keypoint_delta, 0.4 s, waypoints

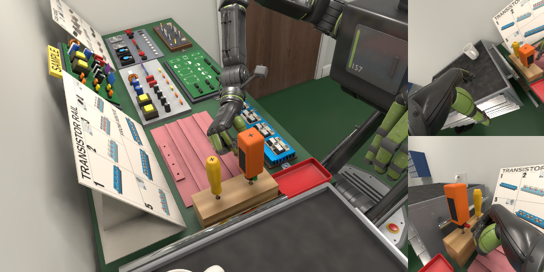R 32 521 483, 30 67 -68, -72 -31 -62, 0, tips 22 44 80, 17 47 124, 6 44 74, -10 40 66, -22 39 60. L 244 307 293, 0 100 0, 87 0 49, 96, tips 15 12 123, 21 -106 124, 4 -106 125, -13 -107 122, -28 -104 102. Base. Camera 1431, -7 68 73, 100 10 0

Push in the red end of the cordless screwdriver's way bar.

R499500493t500500500i500501500m500500500r500500500l500500500 L500500500 B500500500
